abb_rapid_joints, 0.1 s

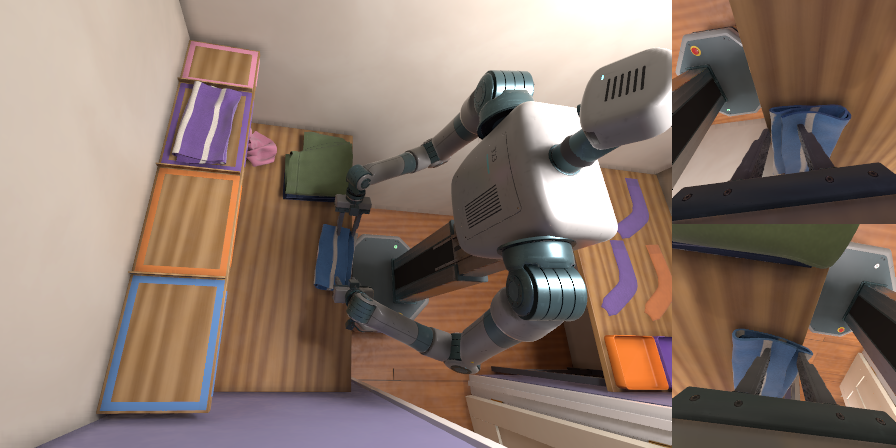R joints -9 16 -23 114 35 -86 118, 336 -72 31, 0 47 -88, -100 0 0, 48. L joints -11 18 -16 114 39 -87 114, 338 121 32, 0 -47 -88, 100 1 0, 50. Torso joints 940. Base. Camera 577 339 1202, -16 -35 -92, -98 -1 17
T_ROB_R: MoveAbsJ [-9.2,15.8,-23.3,114.0,35.2,-85.6,118.4], vmax, fine, tool0;
T_ROB_R: g_MoveTo 48.4;
T_ROB_L: MoveAbsJ [-11.4,17.9,-16.5,114.4,39.4,-86.5,113.6], vmax, fine, tool0;
T_ROB_L: g_MoveTo 50.0;
Set_torso [939.5];
Set_base [0.0,0.0,0.0];

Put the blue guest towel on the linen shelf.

T_ROB_R: MoveAbsJ [-9.1,15.8,-23.3,114.0,35.3,-85.7,118.4], vmax, fine, tool0;
T_ROB_R: g_MoveTo 48.2;
Set_base [0.2,0.1,0.0];
